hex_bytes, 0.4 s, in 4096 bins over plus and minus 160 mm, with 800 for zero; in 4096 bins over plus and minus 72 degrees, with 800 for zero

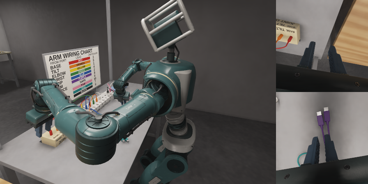R -94 526 1023, 11 88 46, 97 0 -23, 13. L -366 385 492, -32 94 12, -33 1 -94, 30. Base. Camera 598, 1 39 92, 100 -3 0

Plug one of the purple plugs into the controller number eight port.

7C07E9911800800800E2080280380B7FA80C803BB0800800800
